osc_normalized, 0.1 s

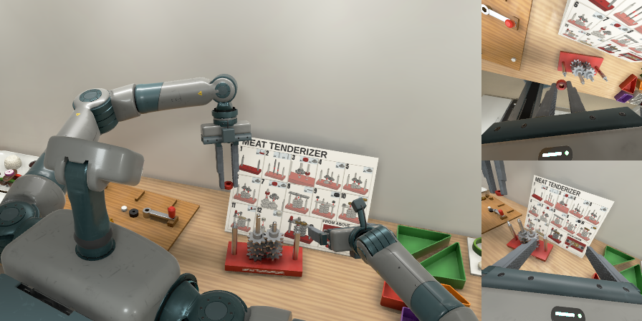R 608 -274 228, 65 53 -55, 63 -78 0, 128. L 603 46 253, -26 -22 -94, 66 -75 0, 25. Base. Camera -460 -565 1169, 73 39 -57, 49 -87 2

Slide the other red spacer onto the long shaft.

[0.000, 0.000, 0.000, 0.000, 0.000, 0.000, -1.00, 0.001, -0.094, -0.005, 0.000, 0.001, -0.081, 1.00, 0.000, 0.000, 0.000]
